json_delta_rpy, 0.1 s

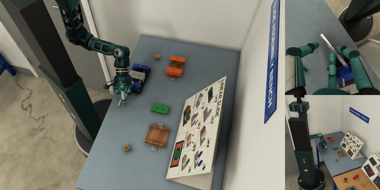R 54 -266 34, -15 -7 -99, 66 73 -15, 34, tips 0 -50 153, 17 10 156, -5 3 151. Base. Camera -325 -876 1128, 34 42 -84, 70 -71 -6

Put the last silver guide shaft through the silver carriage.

{"arm": {"position": {"x": 2.3, "y": 0.9, "z": 0.2}, "grip": 0.13}}
